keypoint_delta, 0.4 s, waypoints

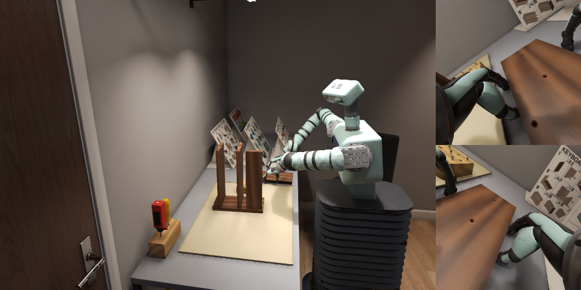R 336 806 1898, -12 97 -22, -94 -4 34, 49, tips 9 9 104, 14 71 105, 3 71 105. L 296 807 1755, 1 97 26, 98 3 -18, 50, tips 8 -8 104, 14 -71 105, 4 -71 105. Base. Camera 821, -1 31 95, 100 4 0

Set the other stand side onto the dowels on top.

R498482496504499497495499499t511498500i505500500m500501500 L502482504505500499496500502t513500500i506500500m500500500 B500500500
